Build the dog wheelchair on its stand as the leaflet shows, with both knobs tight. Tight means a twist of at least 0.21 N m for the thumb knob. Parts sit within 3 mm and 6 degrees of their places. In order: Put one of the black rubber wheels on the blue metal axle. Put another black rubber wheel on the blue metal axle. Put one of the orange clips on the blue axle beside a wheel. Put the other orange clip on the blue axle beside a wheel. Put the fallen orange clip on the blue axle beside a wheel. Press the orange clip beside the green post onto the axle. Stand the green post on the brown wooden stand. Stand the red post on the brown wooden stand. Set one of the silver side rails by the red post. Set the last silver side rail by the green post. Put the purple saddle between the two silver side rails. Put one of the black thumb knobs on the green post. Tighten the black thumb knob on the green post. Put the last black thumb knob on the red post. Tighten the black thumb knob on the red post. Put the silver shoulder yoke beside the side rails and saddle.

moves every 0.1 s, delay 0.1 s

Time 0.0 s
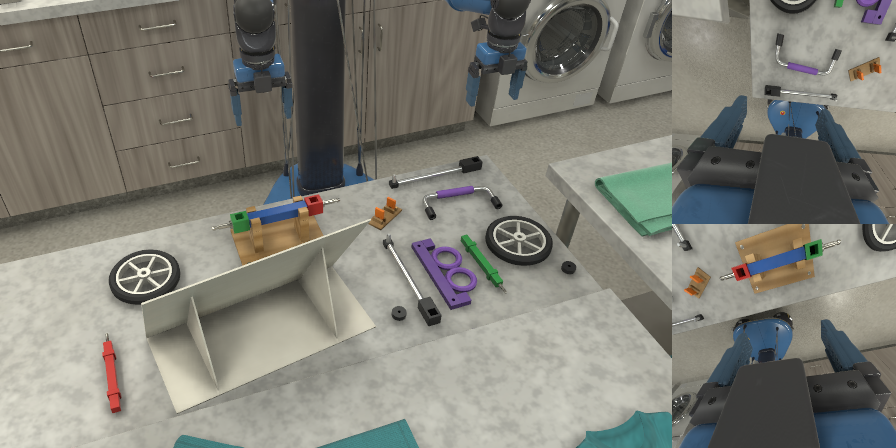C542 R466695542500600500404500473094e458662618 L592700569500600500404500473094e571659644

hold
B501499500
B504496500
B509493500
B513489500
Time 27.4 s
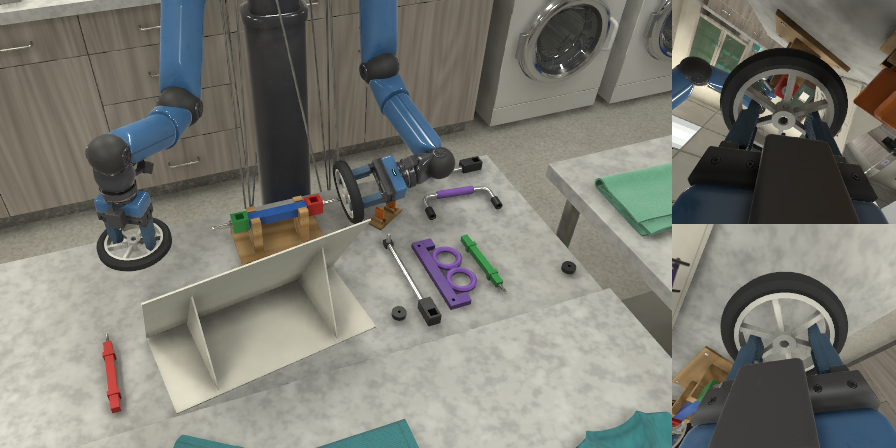C542 R401740493500600500402500518061e417704568 L510742536406512467535538414061e532712625

L499506500499500502500
L500505500
L500504501
hold
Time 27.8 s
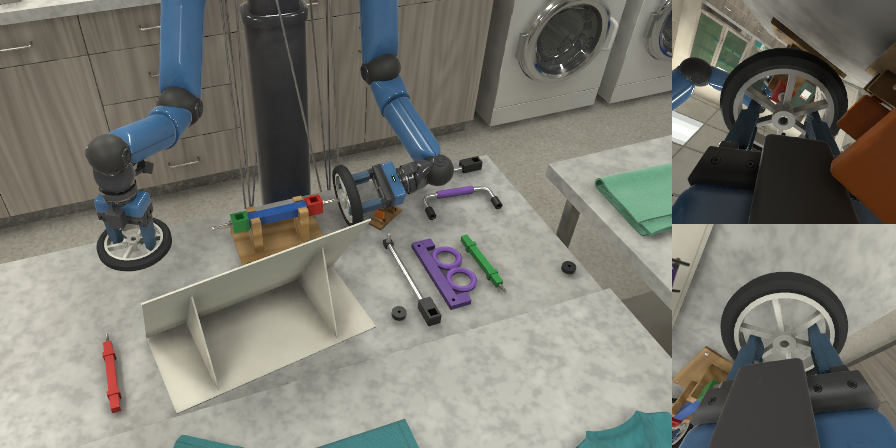C542 R401740493500600500402500518061e417704568 L509745536406509467534538414061e533712624

hold
L500499500
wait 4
R500498501
hold
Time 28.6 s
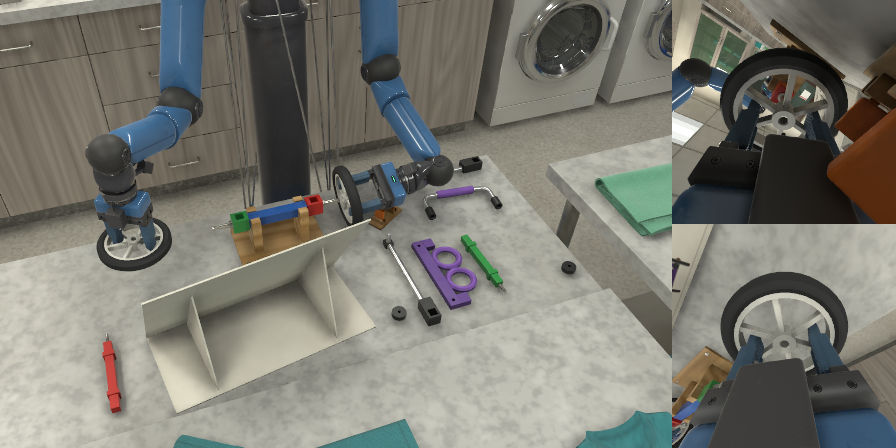C542 R401740493500600500402500518061e417704568 L509746536406509467534538414061e533712624

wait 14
L499500500
L498500500500500501500
L498500499
L498500499499500501500
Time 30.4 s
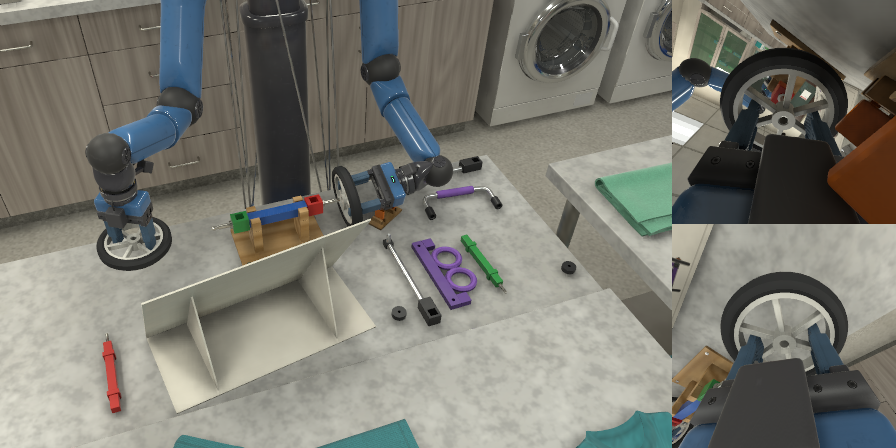C542 R401740493500600500402500518061e417704568 L509746536406509467534538414061e533712624

L497499499
L497499499
L497499499500499501500
L496499499499499502500
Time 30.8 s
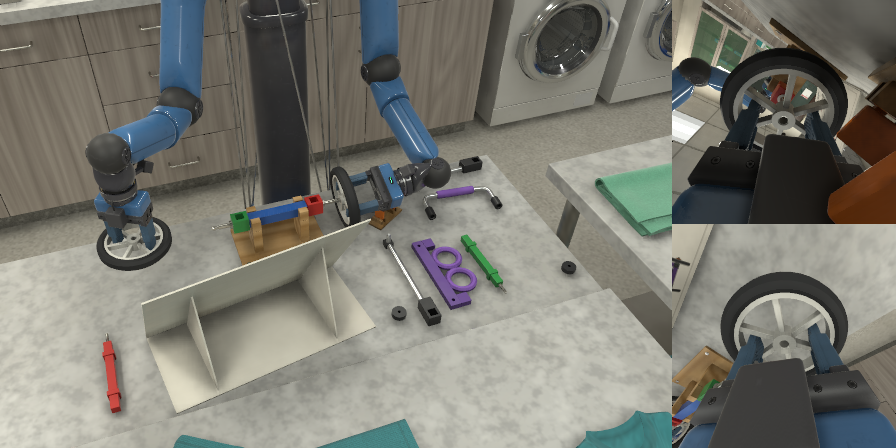C542 R401740493500600500402500518061e417704568 L508746536406508467533537413061e533712623

L496499499499500502500
L497499499
L496499499499500502500
L495500499
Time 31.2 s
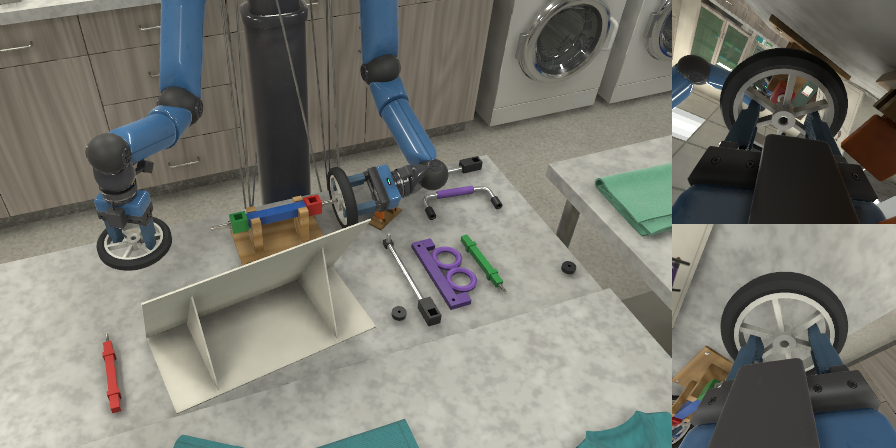C542 R401740493500600500402500518061e417704568 L506745535406505467533537413061e533712623

L495500499500500502500
L496500499
L496500499500500501500
L496500499
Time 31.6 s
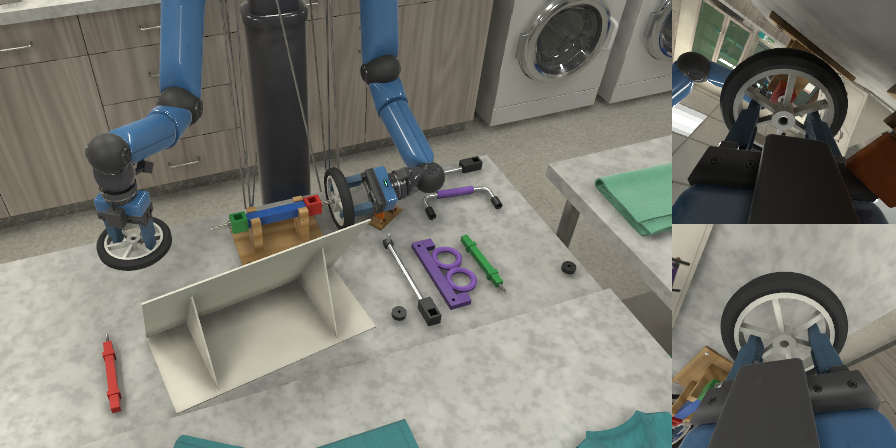C542 R401740493500600500402500518061e417704568 L504745534406502466532538413061e533712622

L496500499
L496500499499500500500
L495500499
L500500500
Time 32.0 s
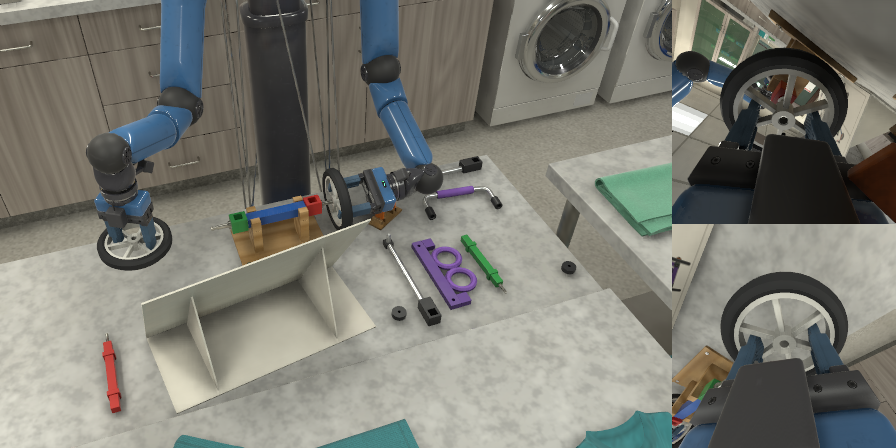C542 R401740493500600500402500518061e417704568 L503745534406501466532537413061e533712622

hold
R499500500
hold
hold
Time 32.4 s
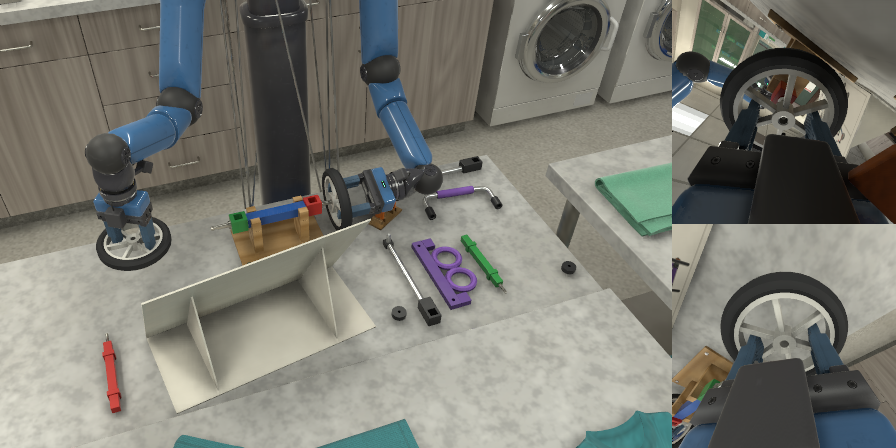C542 R401740493501600500402501518061e417704568 L503745534406501466532537413061e533712622

hold
hold
hold
hold
hold
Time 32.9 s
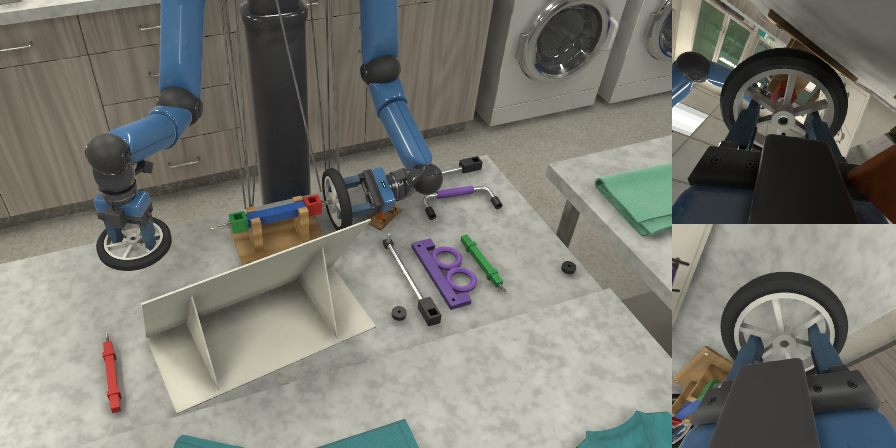C542 R401740493500600500402500518061e417704568 L503745534406501466532537413061e533712622

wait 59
L498500500
L497500500
L497500499
L497501499
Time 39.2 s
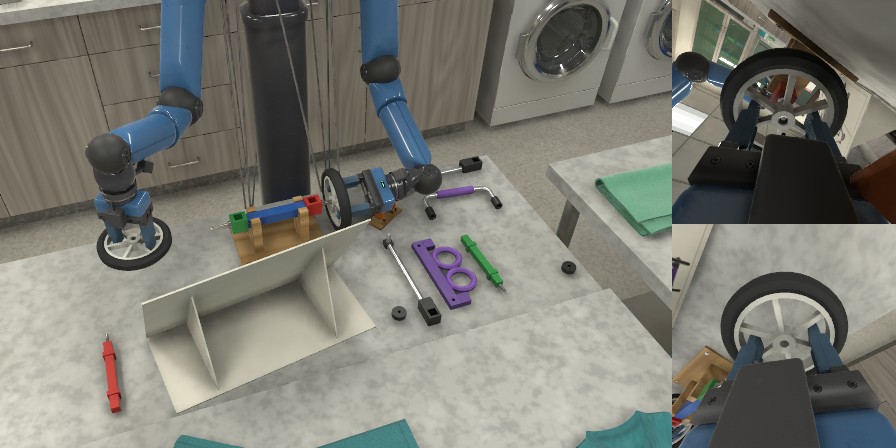C542 R401740493500600500402500518061e417704568 L503745534406501466532537413061e533712622

L496500499
L496500499
L496500499
L496500499
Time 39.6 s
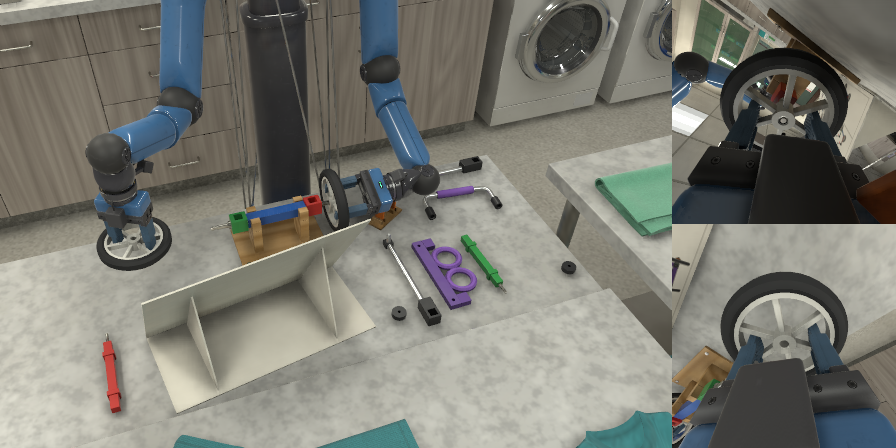C542 R401740493500600500402500518061e417704568 L501745533406501466532537413061e533712622

L496500499
L496500499
L496500499
L497500499
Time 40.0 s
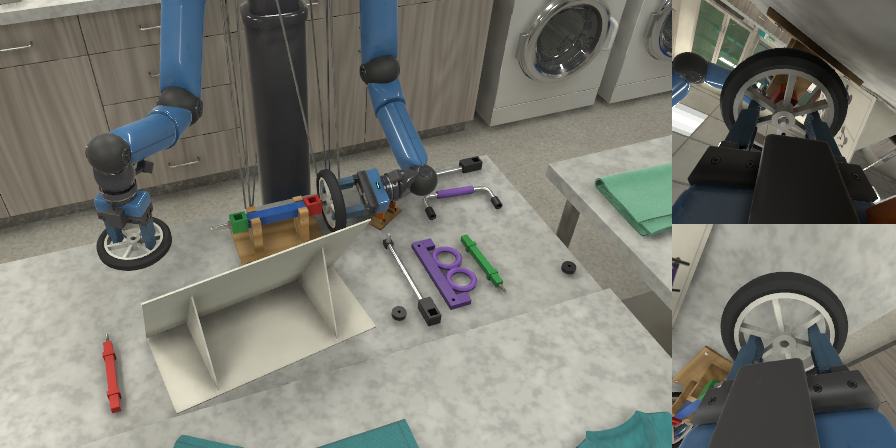C542 R401740493500600500402500518061e417704568 L500745533406501466532537413061e532712622

L497501499
L496501499
L495501499
hold
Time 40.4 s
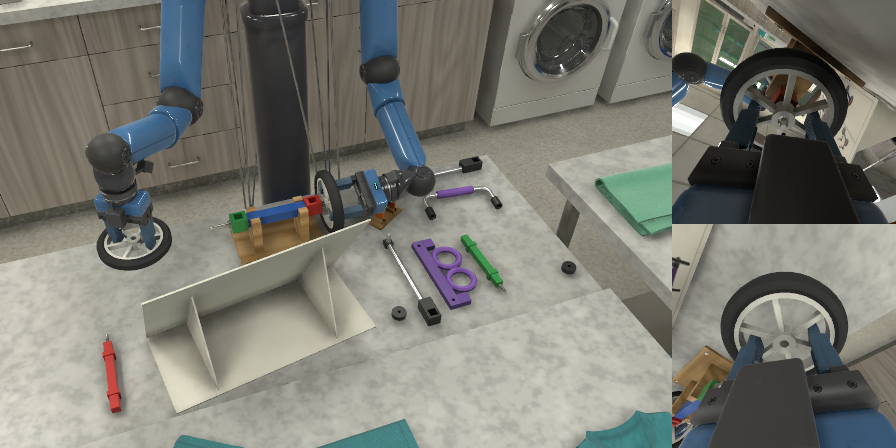C542 R401740493500600500402500518061e417704568 L498745532406501466532537413061e532712622

hold
hold
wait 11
L498500500
hold
